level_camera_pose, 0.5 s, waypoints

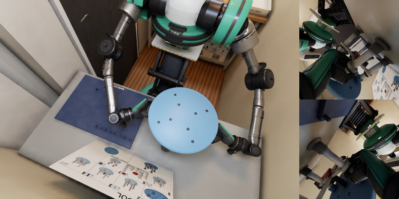R 71 667 270, 96 -1 -29, 29 7 95, 18, tips 13 29 124, 21 64 126, 4 60 123, -12 60 120, -28 62 109. L 241 670 163, -98 -7 -18, 18 -4 -98, 28, tips 16 -28 124, 21 -77 125, 5 -65 126, -12 -66 120, -28 -66 109. Base. Camera 804, 2 89 45, 100 -2 0
R518667317596499471529507595018t500500500i500500500m500500500r500500500l500500500 L560668291402493482518496402028t500500500i500500500m500500500r500500500l500500500 B500500500

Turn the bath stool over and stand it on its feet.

R518667318596499471529507595021t500499500i500502500m500501500r500501500l500502500 L560667291402493481519496402031t500501500i500499500m500499500r500498500l500497500
